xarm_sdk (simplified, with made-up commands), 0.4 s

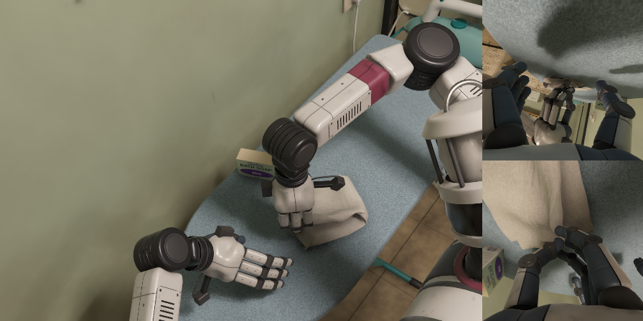R 561 -12 919, 0 0 -100, -70 71 0, 0, tips 0 -7 146, 23 -2 145, 0 10 149, -23 -4 145. L 564 98 926, -25 -66 -71, 97 -13 -22, 110, tips 0 65 145, 23 -63 147, 0 -63 147, -23 -62 147. Camera 191 434 1796, 49 -43 -76, -75 -65 -11
right.set_servo_cartesian([561.2, -11.6, 919.0, -179.9, -0.1, -135.4])
right.set_gripper_position(0)
right.move_thumb(0.0, -7.5, 145.7)
right.move_index(23.0, -2.5, 145.0)
right.move_middle(0.0, 10.2, 148.7)
right.move_ring(-23.0, -4.0, 144.6)
left.set_servo_cartesian([563.9, 98.0, 926.4, -162.8, 42.0, 94.1])
left.set_gripper_position(739)
left.move_thumb(0.0, 64.7, 144.8)
left.move_index(23.0, -62.6, 146.6)
left.move_middle(0.0, -62.7, 146.7)
left.move_ring(-23.0, -62.5, 146.8)

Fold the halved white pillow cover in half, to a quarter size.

right.set_servo_cartesian([543.3, -4.6, 919.5, -179.8, -0.1, -126.8])
right.move_thumb(0.0, 3.7, 140.3)
right.move_index(23.0, -3.2, 145.0)
right.move_middle(0.0, -0.3, 144.7)
right.move_ring(-23.0, -4.1, 144.5)
left.set_servo_cartesian([563.9, 98.1, 926.3, -162.8, 42.0, 94.1])
left.set_gripper_position(745)
left.move_thumb(0.0, 64.8, 144.7)
left.move_index(23.0, -62.9, 146.5)
left.move_middle(0.0, -63.1, 146.6)
left.move_ring(-23.0, -62.8, 146.7)
